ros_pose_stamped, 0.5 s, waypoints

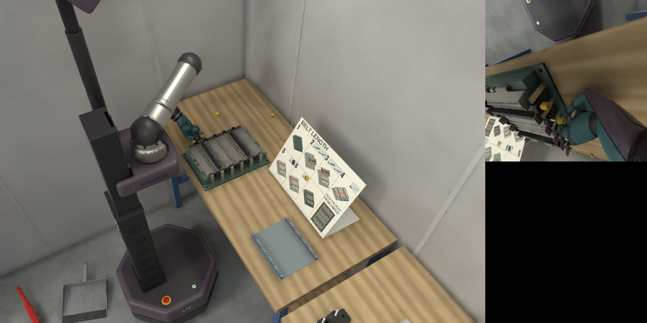R 352 197 56, 58 -81 0, -1 0 -100, 3, tips 15 33 124, 16 59 126, 7 43 70, -10 40 63, -21 40 57. Base. Camera -173 -1131 1488, 32 57 -75, 87 -49 1
pose: {position: {x: 0.3519, y: 0.1968, z: 0.0556}, orientation: {x: -0.219, y: 0.674, z: -0.673, w: 0.213}}
gripper: {position: 0.0033}
thumb: {thumb_x: 0.0151, thumb_y: 0.0326, thumb_z: 0.1244}
index: {index_x: 0.0160, index_y: 0.0586, index_z: 0.1260}
middle: {middle_x: 0.0066, middle_y: 0.0433, middle_z: 0.0704}
ring: {ring_x: -0.0096, ring_y: 0.0402, ring_z: 0.0629}
little: {little_x: -0.0214, little_y: 0.0398, little_z: 0.0567}
base: {forward: 0.0000, left: 0.0000, turn_left: 0.000}

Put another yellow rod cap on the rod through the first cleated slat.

pose: {position: {x: 0.3521, y: 0.1855, z: 0.0546}, orientation: {x: -0.226, y: 0.662, z: -0.682, w: 0.213}}
gripper: {position: 0.0004}
thumb: {thumb_x: 0.0156, thumb_y: 0.0366, thumb_z: 0.1235}
index: {index_x: 0.0165, index_y: 0.0545, index_z: 0.1249}
middle: {middle_x: 0.0066, middle_y: 0.0432, middle_z: 0.0703}
ring: {ring_x: -0.0096, ring_y: 0.0402, ring_z: 0.0634}
little: {little_x: -0.0212, little_y: 0.0399, little_z: 0.0565}
